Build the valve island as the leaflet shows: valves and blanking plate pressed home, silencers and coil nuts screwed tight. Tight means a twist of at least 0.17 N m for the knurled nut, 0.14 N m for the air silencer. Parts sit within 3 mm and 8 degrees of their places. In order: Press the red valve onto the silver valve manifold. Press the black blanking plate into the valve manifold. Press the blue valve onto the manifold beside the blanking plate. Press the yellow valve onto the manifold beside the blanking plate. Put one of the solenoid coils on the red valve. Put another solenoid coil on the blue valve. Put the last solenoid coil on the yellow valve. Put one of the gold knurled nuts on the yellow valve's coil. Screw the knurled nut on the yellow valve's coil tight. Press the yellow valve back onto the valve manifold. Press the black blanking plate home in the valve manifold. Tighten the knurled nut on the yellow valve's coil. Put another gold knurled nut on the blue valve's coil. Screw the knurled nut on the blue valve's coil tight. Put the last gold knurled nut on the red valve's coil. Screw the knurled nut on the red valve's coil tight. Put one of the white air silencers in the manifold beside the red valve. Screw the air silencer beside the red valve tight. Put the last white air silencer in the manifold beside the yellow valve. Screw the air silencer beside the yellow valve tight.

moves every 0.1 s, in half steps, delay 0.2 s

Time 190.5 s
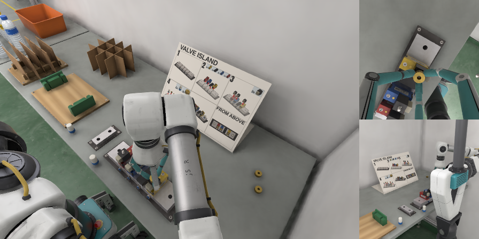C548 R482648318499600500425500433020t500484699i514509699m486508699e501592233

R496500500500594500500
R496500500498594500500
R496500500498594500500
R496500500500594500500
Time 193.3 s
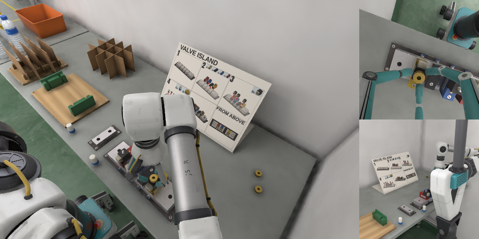C548 R482648318500600501438499579031t500478700i519511699m481511700e501592234

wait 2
R498496500500486500500
R498496500500462500500
R498498500500440500500
R496498502500428500500
R496498502500426500500
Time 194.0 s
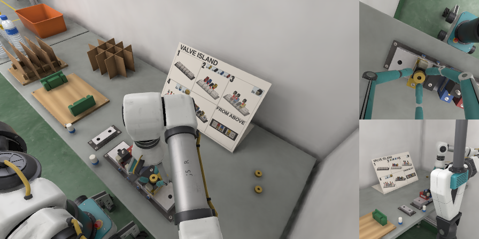C548 R482648318500600501425499566031t500478700i519511699m481511700e501592233

R496498502500426500500
R496498500500426498500
R496498500502424498500
R496498500502424500500
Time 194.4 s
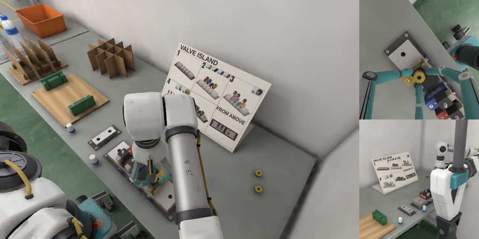C548 R482648318499600500403499526031t500478700i519511699m481511700e501592234

R496496500500424500500
R496496500500426500500
R496498500500426500500
R498498500500426500500
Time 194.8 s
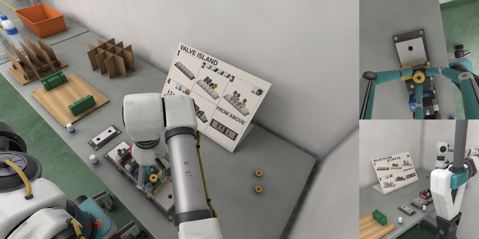C548 R482648318499600501402499479031t500478700i519511699m481511700e501592233

R498498500500424500500
R498498502500424500500
R496498502500424500500
R496496500500424498500
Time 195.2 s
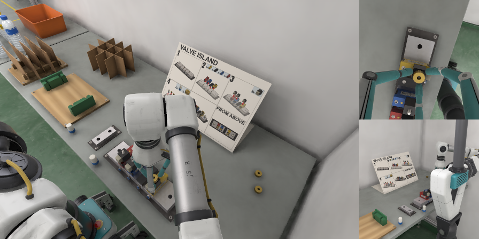C548 R483648318499600500422499438031t500478700i519511699m481511700e501592233

R496496500500424498500
R496498500500426500500
R496498502500426500500
R496498502500426500500
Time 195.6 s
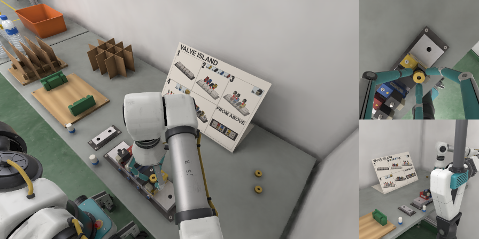C548 R483648318499600500458499409031t500478700i519511699m481511700e501593234

R496498500500424500500
R496498500500424500500
R498498500500424500500
R498496500500426500500
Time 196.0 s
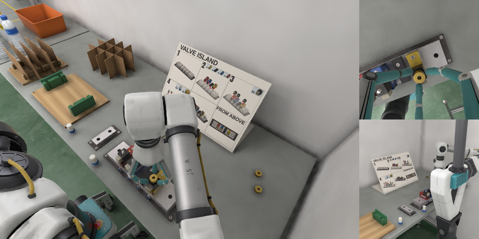C548 R483648318499600499504499400031t500478700i519511699m481511700e501593234

R496496500500426500500
R496496500500426500500
R496498500500438500500
R496498500500462500500
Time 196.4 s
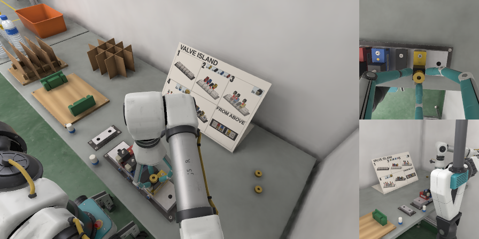C548 R483648318500600499548499412031t500478700i519511699m481511700e501593235

hold
hold
hold
R496498502
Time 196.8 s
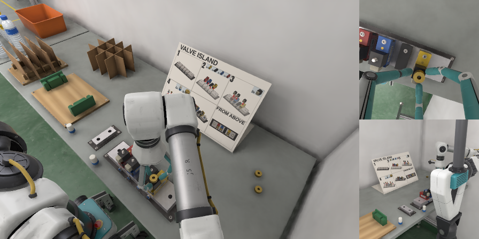C548 R482648318500600499562499421031t500478700i519511699m481511700e501593235

hold
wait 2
Rt500506500i496498500m505497500
hold
Rt500506500i496498500m505497500
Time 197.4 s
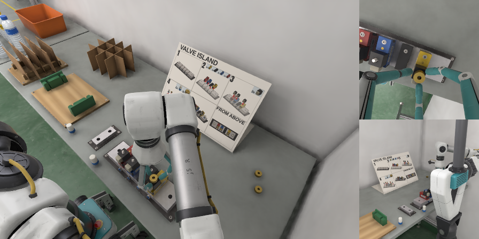C548 R482648319500600499562499421029t500480700i518510699m482510700e502594235

Rt500501500i496498500m505497500
Rt500503499i497498499m504498499
Rt500507497i492495497m508495496
Rt500511496i487493495m513492494
hold
hold
R498496500
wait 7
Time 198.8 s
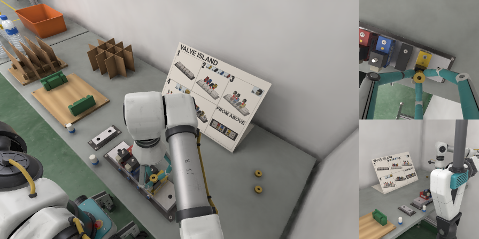C548 R482648319500600499561499421020t500484699i514509699m486508699e502594235

hold
hold
hold
R496496500
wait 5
R496496500500518500500
R496496500500550500500
R496496500500578500500
R498496502500592500500
R498496502500596500500
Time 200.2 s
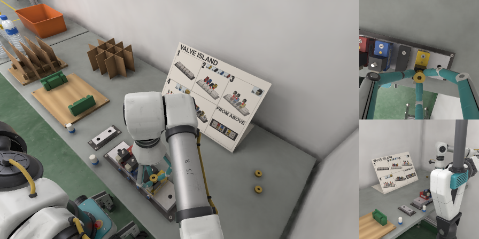C548 R482648318499600499541499409019t500484699i515508699m487508699e501593235

R498496500500598500500
R496496500500598498500
R496496500500598498500
R496496500500596500500
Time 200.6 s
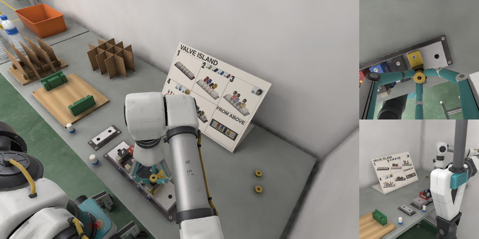C548 R483648318499600500482499402019t500484699i515508699m486508699e501593234

R498496500500598500500
R498496500500598500500i487495496m511491496
R496496500500598500500
R496496500500596500500
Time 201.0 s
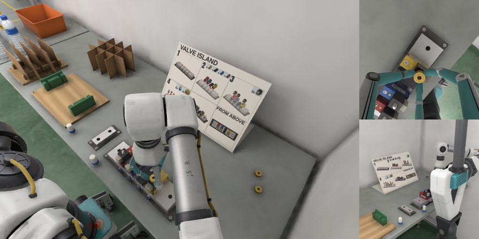C548 R483648318499600500430499429019t500484699i515508699m486508699e501593234

R496496500500596500500
R496498500500596500500
R496498500500598500500
R496496500500598500500
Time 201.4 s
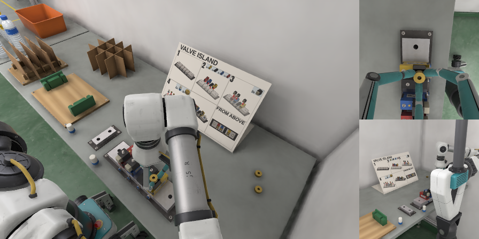C548 R482648318499600501402499480020t500484699i514509699m486508700e501593233

R496496502498598500500
R496496502498596500500
R496498502500596500500
R496496500500596500500
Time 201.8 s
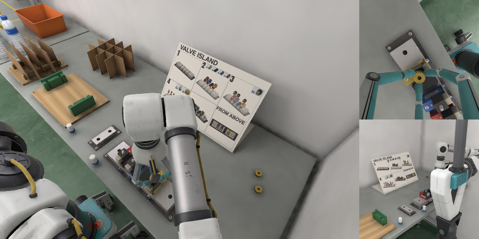C548 R482648318500600501408499539020t500484699i514509699m486508700e501593234

R496496500500580500500
R496496500500548500500
hold
hold
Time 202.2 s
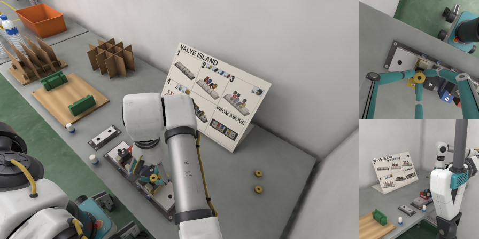C548 R482648318500600501437499578020t500484699i514509699m486508700e501593234

hold
Rt500507498i491495497m509494496
Rt500502499i497498499m503498499
Rt500499500i501500500m499500500
Rt500499500i501501500m499501500
Rt500498500i501501500m499501500
Rt500498500i502501500m498501500
Rt500497500i503502500m497502500
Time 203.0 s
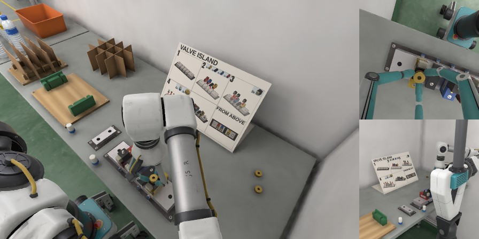C548 R482648318500600501439499579024t500482699i516510700m484509700e501593234

Rt500497500m497502500
hold
Ri501500500
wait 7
R496498500500486500500
R496498500500462500500
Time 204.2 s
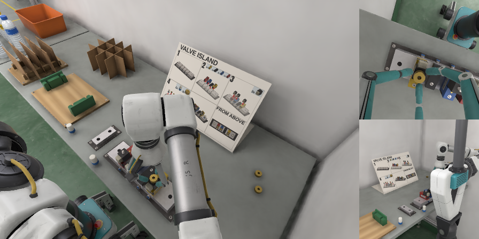C548 R482648318500600501438499579031t500478699i519511700m481511700e501593234

R496498500500440500500
R498498502500428500500
R498498502500426500500
R496498502500424500500
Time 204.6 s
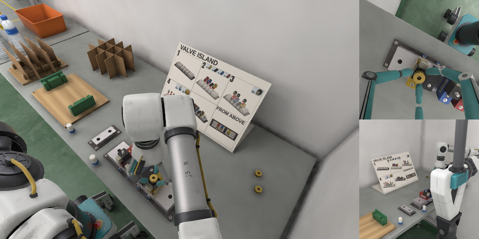C548 R482648318500600501421499562031t500478699i519511700m481511700e501593233

R496496500500424498500
R496496500500424498500
R496496500500426500500
R496498502500426500500
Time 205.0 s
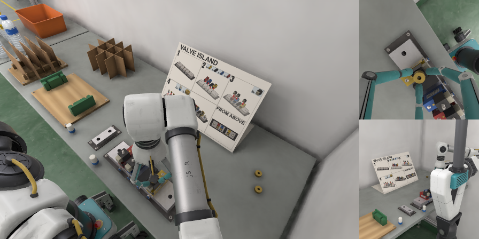C548 R482648318500600501402499519031t500478699i519511700m481511700e501593234

R496498502500426500500
R496498502502424500500
R496498500500424500500
R498498500500424500500
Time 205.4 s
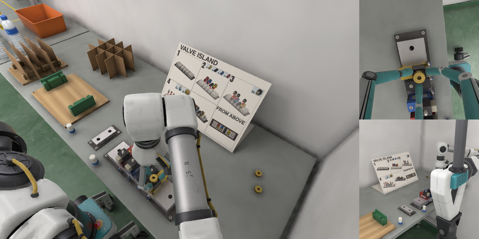C548 R482648318499600500403499474031t500478699i519511700m481511700e501593234

R498498500500426500500
R498496502500426500500
R496496500500426500500
R494496503500424500500
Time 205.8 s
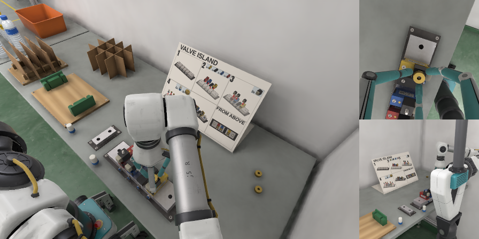C548 R483648318499600500426499433031t500478699i519511700m481511700e501593234

R496498502500424500500
R496498500500424500500
R496498500500426500500
R496498500502426500500
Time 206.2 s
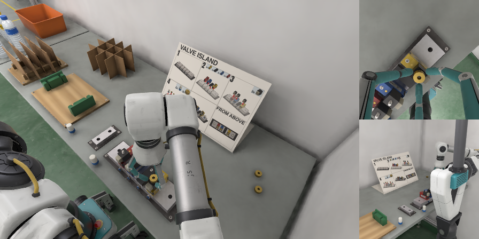C548 R483648318499600500464499407031t500478699i519511700m481511700e501594234

R496498500502424500500
R498496500500424500500
R496496502500424500500
R496498502500426500500
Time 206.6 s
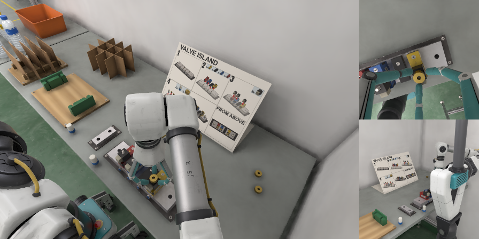C548 R483648318499600500509500400031t500478699i519511700m481511700e501594234

R496498502500426500500
R496498500500440498500
R496496500500464500500
hold
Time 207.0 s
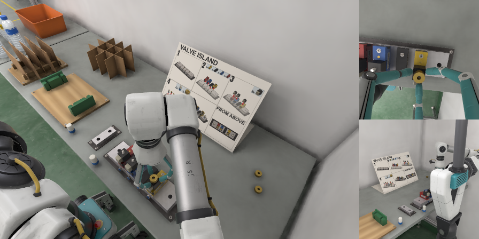C548 R483648318499600499552500415031t500478699i519511700m481511700e502595235

R496496500500496500500
hold
hold
R496498502
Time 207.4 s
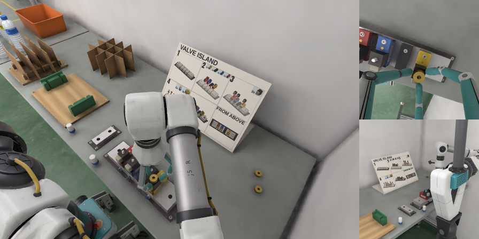C548 R483648318499600499561500421031t500478699i519511700m481511700e502595235

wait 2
Rt500504500i495497500m505497500
hold
Rt500504500m505497500
Rt500505500i495497500m505497500
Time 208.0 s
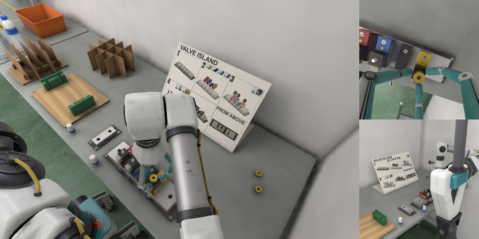C548 R483648318499600499561499421026t500481699i517510700m483510700e502595235

Rt500501500i498499499m502499499
Rt500504498i493496497m507496497
Rt500508497i488493495m512493495
Rt500509497i487492495m513492495
Rm513493495
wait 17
R496496502500514500500
R496496502500540500500
R496496502500564500500
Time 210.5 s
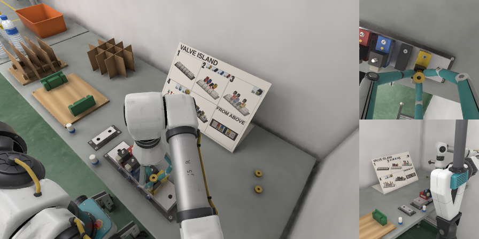C548 R483648318499600499561499421020t500483699i514508699m486508699e502595235

R496496502500562500500
R496496502500538500500
hold
Ri487494495m512491495
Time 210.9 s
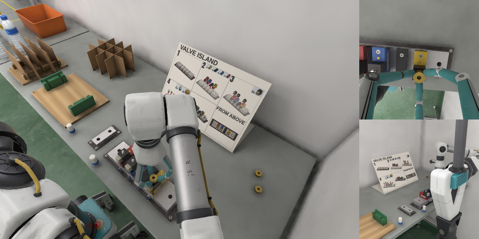C548 R482648318499600499532500405020t500484699i515508699m487508699e502595235

hold
hold
Rt500504499i493497498m506496498
Rt500501500i500499500m500501500
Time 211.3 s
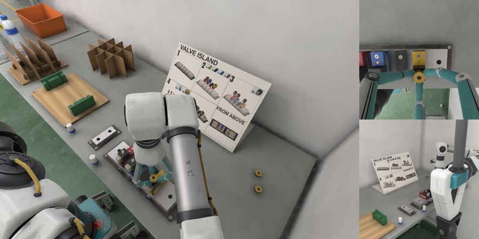C548 R483648318499600499529500404020t500484699i514508699m487508699e502595235

Rt500499500i501500500m499501500
Rt500498500i501500500m499501500
Rt500497500i502501500m499500500
R498498500t500497500i502501500m498501500
Ri502501500
Ri502501500m497501500
hold
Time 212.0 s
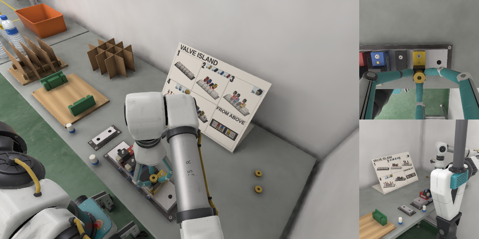C548 R483648318499600499529500404028t500479699i518510700m483510700e501595235

Rt500499501
hold
Rt500499500
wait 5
Rt500505500i495498500m505497500
hold
Rt500505500i495497500m505497500
